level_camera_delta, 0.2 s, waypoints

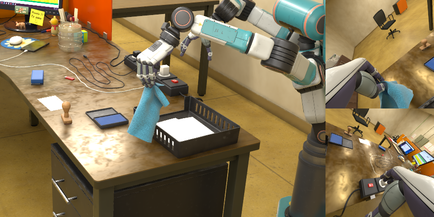R 169 685 2068, 0 100 0, -96 0 26, 93, tips 15 -10 122, 21 103 119, 4 105 123, -13 105 119, -28 101 98. L -14 617 1579, 0 100 0, 87 0 50, 0, tips 15 -41 122, 20 -56 121, 4 -55 122, -12 -51 120, -28 -52 107. Camera 858, 2 41 91, 100 -5 0

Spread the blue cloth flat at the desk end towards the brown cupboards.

R499501500500500500500 L499502499500500500500t502480491i500508497m501505498r500500500l500500500
